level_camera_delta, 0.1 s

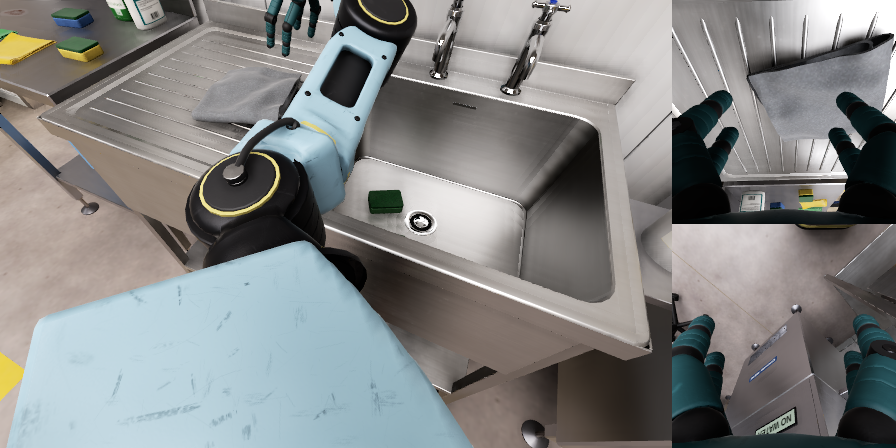R 426 268 -177, 0 100 0, -34 0 94, 112, tips 19 -66 131, 19 66 131, -19 66 131, -19 -66 131. L -94 274 703, -23 97 10, -45 -2 -89, 87, tips 18 52 131, 19 -51 131, -19 -51 131, -19 51 131. Camera 1301, 0 80 59, 100 0 0

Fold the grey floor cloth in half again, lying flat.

R500500500t500500500i500500500m500500500r500500500 L498508506502500508485t500490500i500509500m500510500r500495500
